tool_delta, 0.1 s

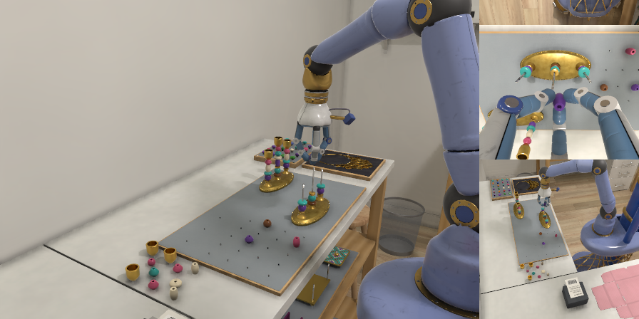R 193 333 972, 0 100 0, -89 0 -46, 13, tips 0 -14 147, 13 8 147, -12 8 146. Base. Camera 1330, 0 33 94, 100 0 0

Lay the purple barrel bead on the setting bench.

R508525495500500500487t500504498i496497498m504498498 B500500500
